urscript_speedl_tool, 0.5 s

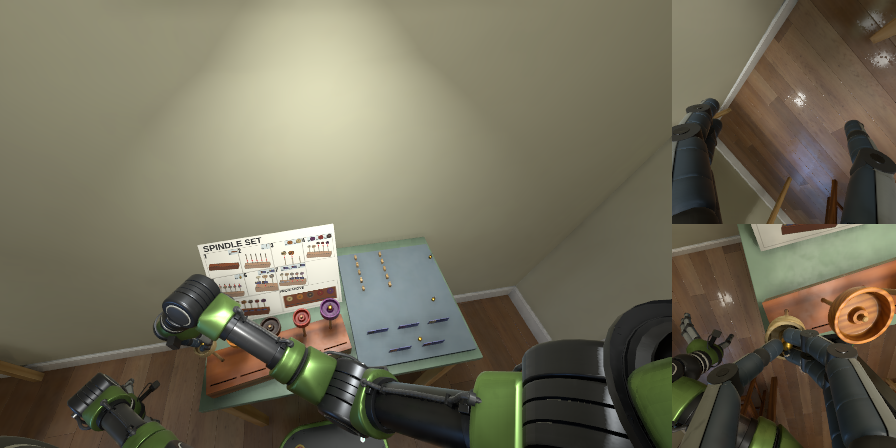R -336 693 215, 0 100 0, 100 0 9, 0, tips 0 -10 146, 12 8 147, -12 7 147. L -593 976 124, -33 91 25, 67 42 -61, 126, tips 0 75 145, 12 -74 147, -12 -74 147. Base. Head -9 49. Camera 1716, 0 75 66, 100 0 0

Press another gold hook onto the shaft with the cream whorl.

speedl(in_tool([-0.001, -0.001, 0.011, 0.00, 0.00, 0.00]), a=5) # right
rq_move(254) # right
set_thumb([0.000, 0.000, 0.000]) # right
set_index([0.000, 0.000, 0.000]) # right
set_middle([0.000, 0.000, 0.000]) # right
speedl(in_tool([0.000, 0.000, 0.000, 0.00, 0.00, 0.00]), a=5) # left
rq_move(0) # left
set_thumb([0.000, 0.000, 0.000]) # left
set_index([0.000, 0.000, 0.000]) # left
set_middle([0.000, 0.000, 0.000]) # left
set_base([0.000, 0.000, 0.000])
set_head([0.00, 0.00])
